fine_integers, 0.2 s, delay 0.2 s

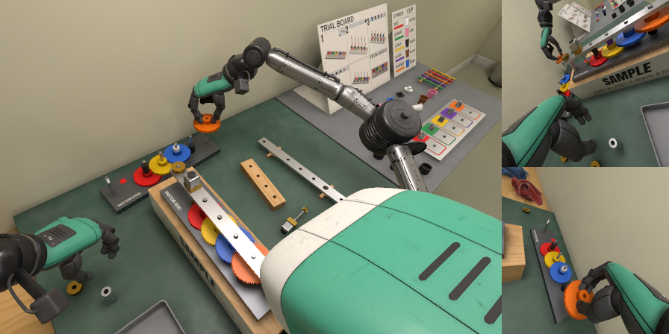R 708 -119 138, 3 3 -100, 71 71 4, 17, tips 15 33 124, 24 64 125, 7 66 125, -10 42 58, -22 41 53. L 503 246 113, 1 0 -100, -46 89 0, 32, tips 15 -23 125, 24 -70 125, 7 -71 126, -10 -40 66, -21 -39 60. Base. Camera 201 189 621, 48 -46 -75, -62 -78 8
70795,-11937,13786,11983,28859,636,1688,1453,3316,12437,2353,6418,12537,656,6590,12536,-1031,4238,5796,-2188,4051,5266,50344,24632,11256,-7385,30410,0,3247,1549,-2297,12454,2420,-7008,12539,669,-7079,12562,-984,-4007,6602,-2131,-3915,5952,0,0,0

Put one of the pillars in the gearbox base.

71762,-9462,13764,14592,27551,658,181,1534,3953,12321,2327,6170,12471,660,6277,12435,-1047,4263,5717,-2154,4047,5274,47884,25978,6205,-6689,30686,57,3241,1545,-2255,12481,2418,-7013,12537,667,-7117,12531,-990,-4070,6520,-2094,-3916,5905,-13,0,1
